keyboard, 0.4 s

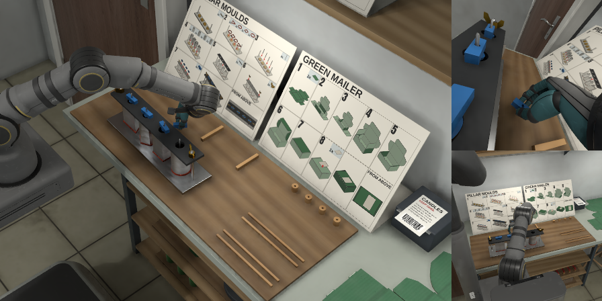R -116 1297 1388, -27 96 -3, -12 0 99, 8, tips 13 29 104, 20 50 105, 5 49 105. Base. Camera 1349, 1 71 70, 100 -1 0

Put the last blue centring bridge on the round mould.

> d16 r46 s28 i1 e9 x8
